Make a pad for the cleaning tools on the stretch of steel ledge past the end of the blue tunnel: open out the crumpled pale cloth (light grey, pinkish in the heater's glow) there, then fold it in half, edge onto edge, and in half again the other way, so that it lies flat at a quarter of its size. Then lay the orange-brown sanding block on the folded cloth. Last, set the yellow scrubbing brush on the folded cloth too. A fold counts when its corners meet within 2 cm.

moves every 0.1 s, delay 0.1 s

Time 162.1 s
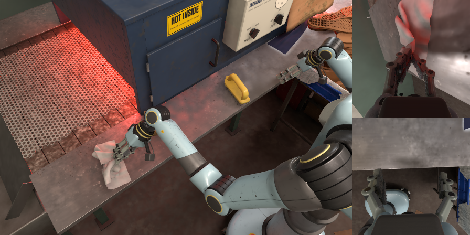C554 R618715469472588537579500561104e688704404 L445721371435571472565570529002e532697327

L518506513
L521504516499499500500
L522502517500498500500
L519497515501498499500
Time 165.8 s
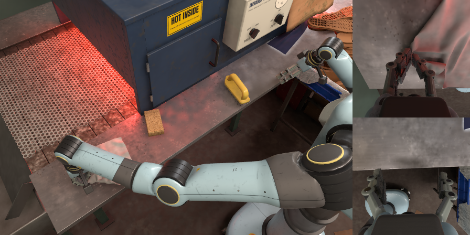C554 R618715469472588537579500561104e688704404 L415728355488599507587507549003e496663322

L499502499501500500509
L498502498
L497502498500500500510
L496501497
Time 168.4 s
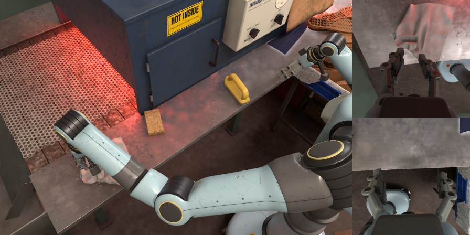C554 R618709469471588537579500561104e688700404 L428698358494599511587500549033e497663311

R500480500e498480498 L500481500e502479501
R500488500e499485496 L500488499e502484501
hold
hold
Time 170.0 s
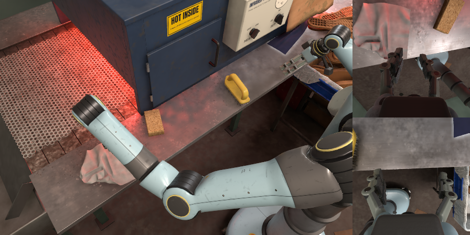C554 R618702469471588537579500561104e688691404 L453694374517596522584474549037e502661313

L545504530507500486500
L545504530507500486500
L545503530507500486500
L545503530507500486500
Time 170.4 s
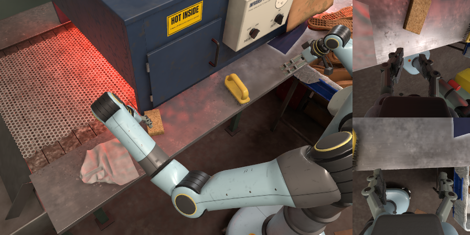C554 R618702469471588537579500561104e688691404 L472696386535588531576454546034e508667316

L544503531507500486500
L543505532507500487504
L542506533507501487500
L541507534507503487500
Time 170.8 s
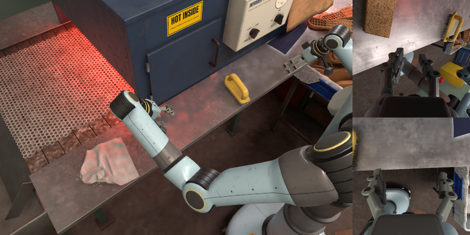C554 R618702469471588537579500561104e688691404 L491698400551577539566436540037e515674321

L540508534508503487497
L540507534508502487500
L540507533507502488500
L539507534507503488500
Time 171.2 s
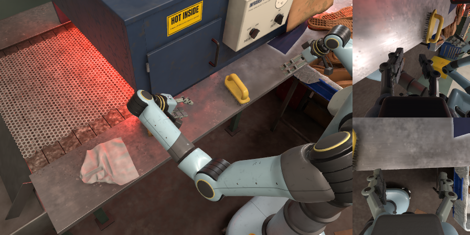C554 R618702469471588537579500561104e688691404 L509701414566561544553421530035e523678330

L539507534507503488500
L539507534507502488500
L539507533506502488500
L538507533506502488500
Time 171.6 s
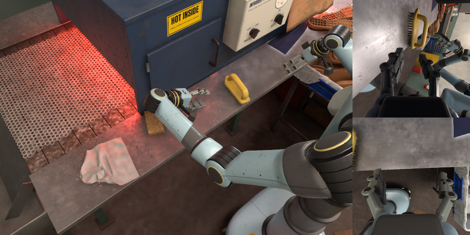C554 R618702469471588537579500561104e688691404 L526704429578543545538410520035e532679341

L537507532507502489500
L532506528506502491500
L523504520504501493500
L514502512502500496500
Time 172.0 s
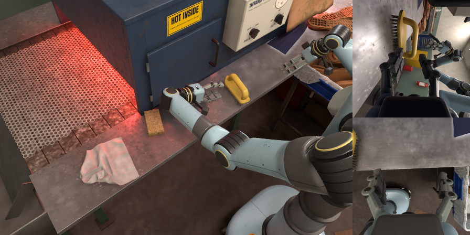C554 R618702469471588537579500561104e688691404 L541707442585526545523403510035e538676352

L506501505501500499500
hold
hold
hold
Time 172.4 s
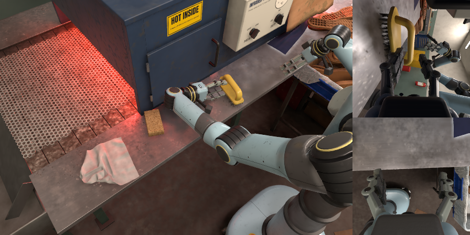C554 R618702469471588537579500561104e688691404 L544707444586523545521403509035e539674355

hold
L498502502500497500500
L496504506501495500500
L499505508501495500500
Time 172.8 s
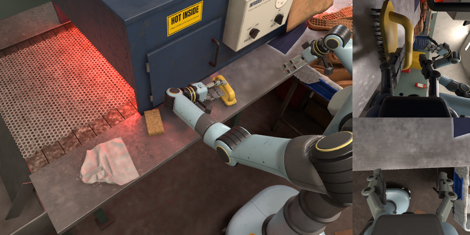C554 R618702469471588537579500561104e688691404 L543708445585523548521403509035e539674354

L504505510501495501500
L510505510
L513503510
L513502509500499500500
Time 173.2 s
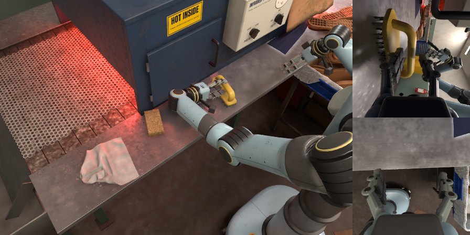C554 R618702469471588537579500561104e688691404 L546710449582523553521403509035e541675355

L512502508500499500503
L508502505500500500503
L504500502500500500486
hold
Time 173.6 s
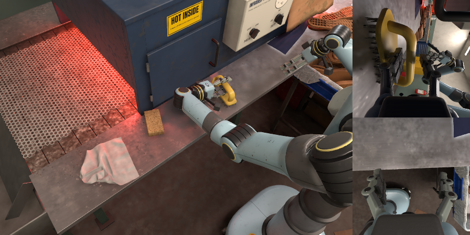C554 R618702469471588537579500561104e688691404 L550711452582523553521403509038e543675357

L501500500501500500474
hold
L500499500500500500492
hold
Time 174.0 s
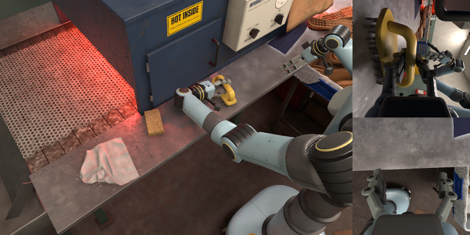C554 R618702469471588537579500561104e688691404 L550711452582522553521403509014e544675357

hold
L500500500500500500494
L500499499500500500504
L501497498
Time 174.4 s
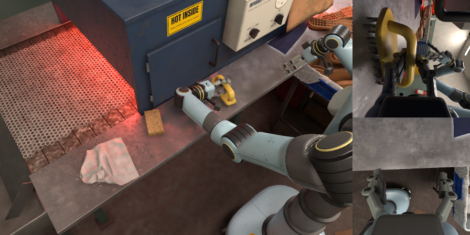C554 R618702469471588537579500561104e688691404 L550711452582522553521403509014e544675357

L502494496
L502488491
L501483486
L499484485
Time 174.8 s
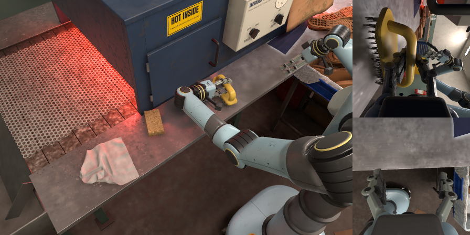C554 R618702469471588537579500561104e688691404 L550708449581523553521403510014e546678354

L499488487
L499494493
hold
hold
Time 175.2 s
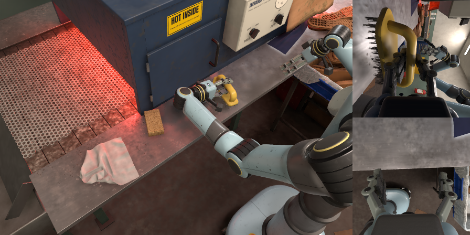C554 R618702469471588537579500561104e688691404 L550704445582523553521403509014e548682349

L494498495500498500500
L487496489500495500500
L476494480500490500500
L468492474501486499500
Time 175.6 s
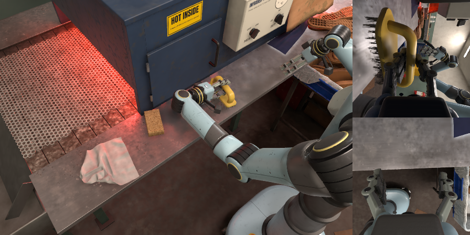C554 R618702469471588537579500561104e688691404 L546703442579523558521403511014e548684346

L463491470501484499500
L461490469501484499500
L460490469501484499500
L460491468501484499500
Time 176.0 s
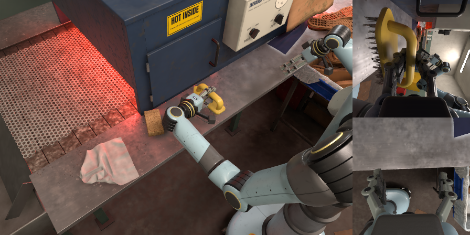C554 R618702469471588537579500561104e688691404 L529699429563522575517403515014e544690327

L460493468501485500500
L460495468501486500500
L459497468501487500500
L458499468501488500500
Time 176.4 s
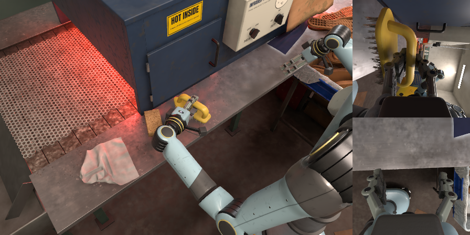C554 R618702469471588537579500561104e688691404 L512696415545521586513402517014e537690306

L458499467501488500500
L459499467500488500500
L459499467500488500500
L458500468500489500500
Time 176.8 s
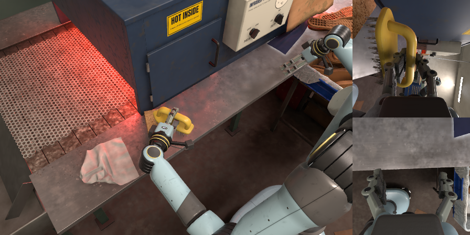C554 R618702469471588537579500561104e688691404 L494696401530521593510402519014e529683288

L458500468501488500500
L458500467501488500500
L458500466500488501500
L458499467500488501500
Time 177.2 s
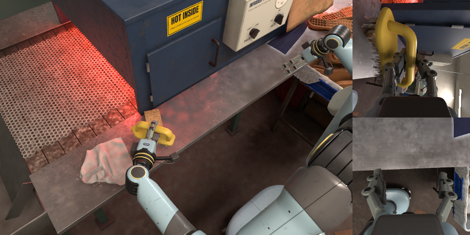C554 R618702469471588537579500561104e688691404 L476696387514521597506402520014e522674275

L458499467500488500500
L458500467500488500500
L458502466500487501500
L458503466500486501500
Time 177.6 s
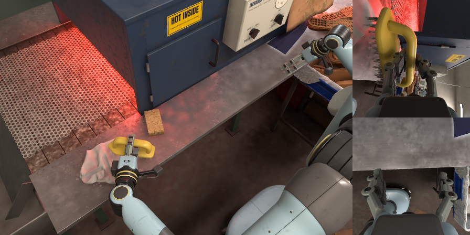C554 R618702469471588537579500561104e688691404 L458696373497521598503402521014e518664266

L458503466500486501500
L458504466501486500500
L458505465501485500500
L458505465500485501500
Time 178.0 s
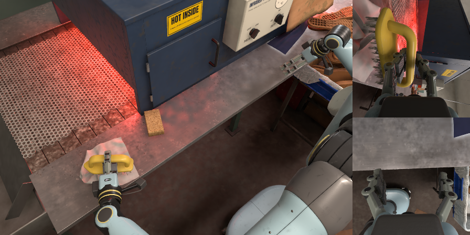C554 R618702469471588537579500561104e688691404 L440698359478520595498402521014e515658262

L458505465500486501500
L459505466500486500500
L464509470500487500500
L470513475501489501500
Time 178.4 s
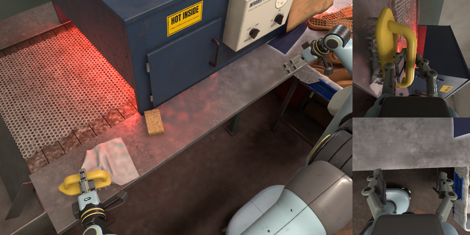C554 R618702469471588537579500561104e688691404 L423700344460521589494402520014e513657263

L477517481501492501500
L483518486501494501500
L490517491
L495514496500498500500
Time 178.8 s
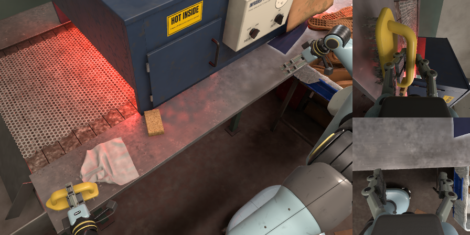C554 R618702469471588537579500561104e688691404 L414708337451519585494402518014e512662271

L498509499
L500504500
L501501500
hold
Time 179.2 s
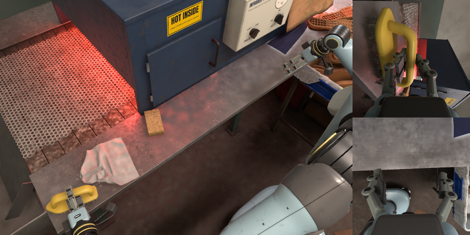C554 R618702469471588537579500561104e688691404 L413711336450519584493402518014e512664276

hold
hold
L500500500500500500514
L500501500500500500522
L500501500
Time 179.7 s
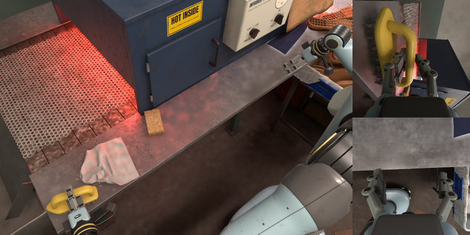C554 R618702469471588537579500561104e688691404 L413711336450519584493402518022e512664276

hold
hold
L501500499
L503499495499501499500
L506498490497503499500
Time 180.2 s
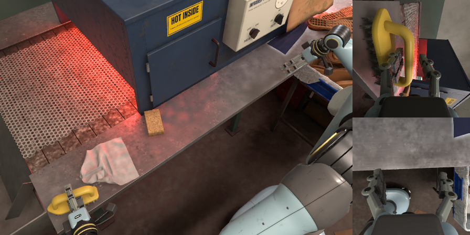C554 R618702469471588537579500561104e688691404 L413712336450519584493402518036e512665276

L509495483495506499500
L512494478494508498500
L513492479492510497500
L512491484490511497500
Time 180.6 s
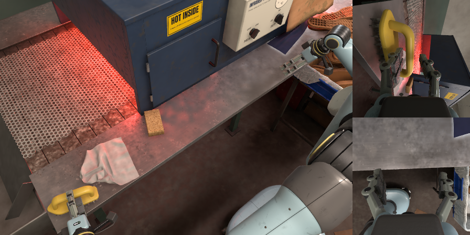C554 R618702469471588537579500561104e688691404 L416710329456526586493403525036e512660269

L510489488488512497500
L509488491487513497500
L509488494487513497500
L511489498486513497503
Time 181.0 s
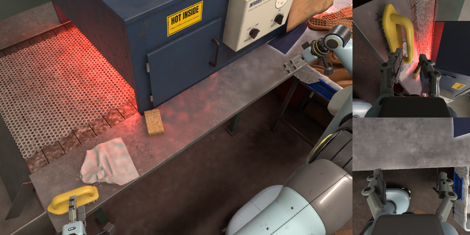C554 R618702469471588537579500561104e688691404 L421706324473542587495409542036e509650263

L515492505484511498503
L519495513483508499496
L522498519483507501500
L523499521482506502492
